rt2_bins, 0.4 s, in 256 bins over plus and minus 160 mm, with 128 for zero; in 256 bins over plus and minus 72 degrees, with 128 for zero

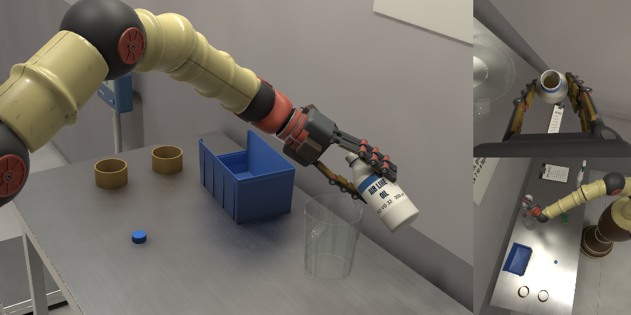R 894 142 243, 64 -56 -53, 32 -43 84, 62. Camera 81 -655 845, 48 75 -45, 85 -53 2

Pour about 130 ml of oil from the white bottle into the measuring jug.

0 128 127 128 127 128 128 158
